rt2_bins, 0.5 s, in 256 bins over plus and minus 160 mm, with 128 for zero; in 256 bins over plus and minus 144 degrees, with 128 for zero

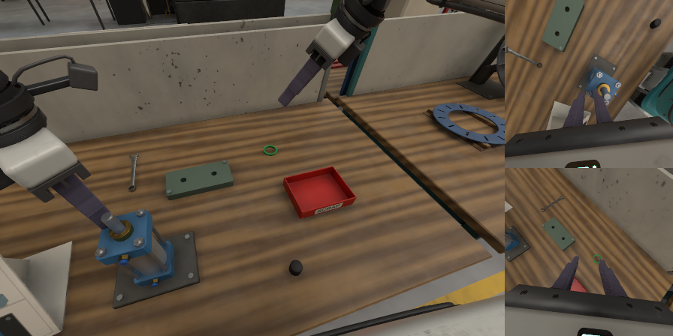R 566 -194 261, 35 35 -87, 71 -71 0, 50. L 362 189 202, -1 0 -100, -74 -67 1, 21. Base. Camera 147 -16 499, 66 -14 -74, -20 -98 0

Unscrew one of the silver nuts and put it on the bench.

0 128 128 128 128 128 128 155 128 128 128 128 128 76 213 128 128 128
